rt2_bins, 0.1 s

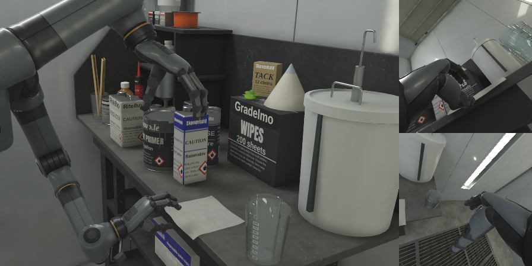R 595 38 401, 0 0 -100, 100 0 0, 96, tips 17 -13 122, 29 106 124, 6 107 125, -18 107 121. L 516 265 27, 66 67 -35, -24 -25 -94, 45, tips 17 -16 123, 26 -78 124, 6 -78 124, -13 -40 67. Camera 857 -715 598, -25 92 -30, 96 27 3

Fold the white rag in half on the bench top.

0 128 128 128 128 128 128 0 128 128 128 128 128 128 128 128 128 128 128 128 128 128 126 134 121 128 135 128 128 128 128 128 128 128 128 128 128 128 128
